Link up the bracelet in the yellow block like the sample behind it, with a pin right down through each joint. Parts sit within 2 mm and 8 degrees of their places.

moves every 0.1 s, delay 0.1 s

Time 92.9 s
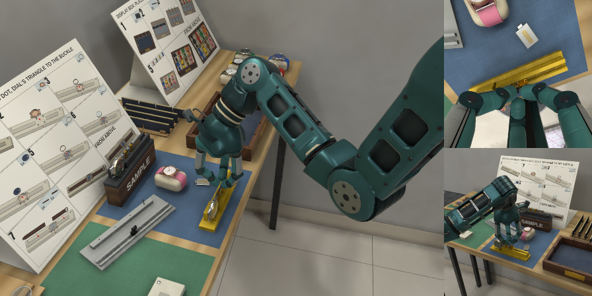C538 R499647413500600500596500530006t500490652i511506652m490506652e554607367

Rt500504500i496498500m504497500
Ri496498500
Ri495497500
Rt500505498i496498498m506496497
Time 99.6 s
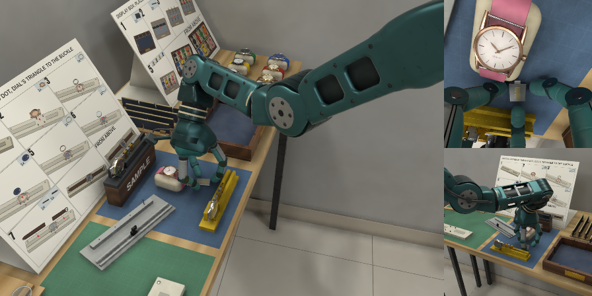C538 R488659427515599499555492583034t500475652i522513652m478513653e530587393

R501502500500500502500
R500500500500500505500t500502500i499499500m502499499
R500500500500500507500t500502499i496498498m504497498
R500500500500500507500t500504499i494497498m507496498
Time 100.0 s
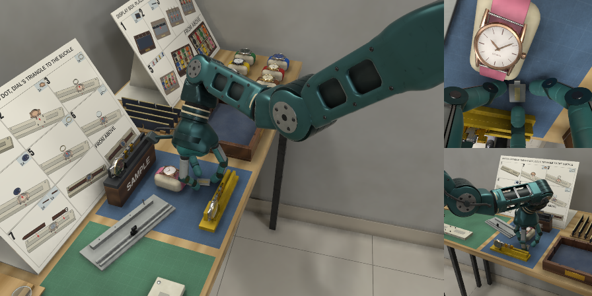C538 R488659427510599499555495583033t500475652i521512652m479512652e532589392

R499499500
R497500499t500500501i502501501m498501501
R496500500i503502502
R497500500
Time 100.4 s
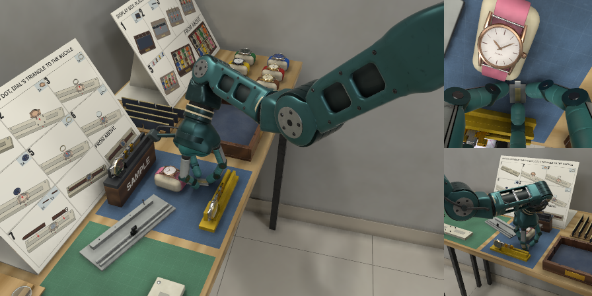C538 R487659427506600499556498583026t500478652i518510651m482510651e534591391

hold
R500500500501500501500
R501500500501500503500
R502500500500500504500
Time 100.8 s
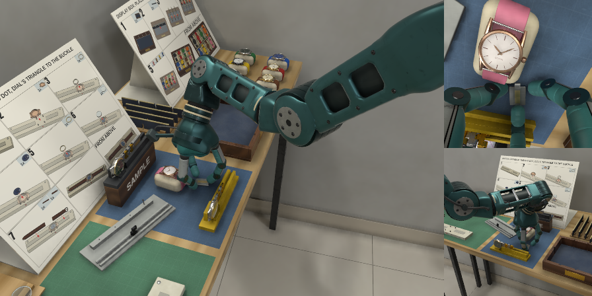C538 R486659427505600500555498583030t500477652i520512653m480512652e534591391

R502501500500500503500
R501502500500500502500
R501501500
R500500500500500501500
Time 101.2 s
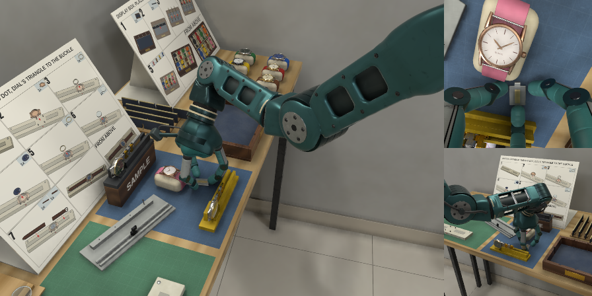C538 R487660427501600500556500583030t500477652i520512653m480512652e536592390

hold
R500500500
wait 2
R500501500
Re500504500
hold
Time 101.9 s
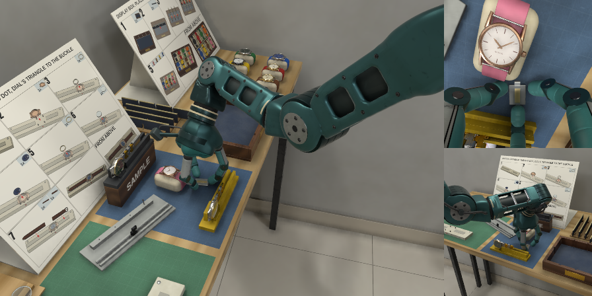C538 R487660427500600500556500583030t500477652i520512652m480512652e537593390

hold
hold
Rt500504500i497498500m503498500
Rt500505500i496498500m504498500
